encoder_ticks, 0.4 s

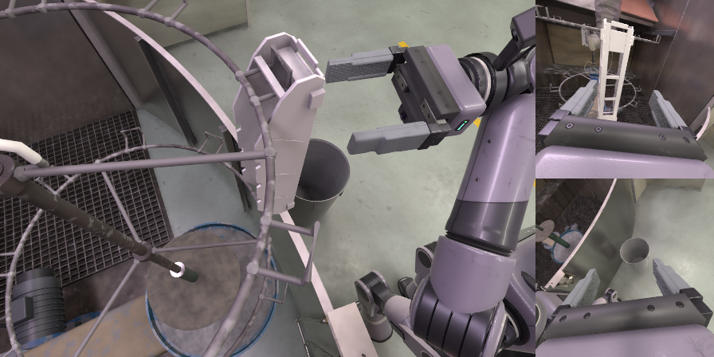R joints 135 54 -67 101 -61 90 31, 349 -188 1265, 54 53 -65, 61 -78 -13, 94. L joints 162 30 -121 77 -135 115 61, 389 421 1434, 27 96 -2, 96 -27 -1, 92. Torso joints 267. Camera 232 584 1680, 40 -16 -90, -41 -91 -2
3587,2664,1280,3196,1358,3076,2402,94,3896,2387,676,2920,506,3353,2746,92,267

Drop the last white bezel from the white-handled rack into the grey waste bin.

3586,2664,1281,3196,1359,3075,2402,94,3881,2338,653,2826,475,3342,2718,92,267
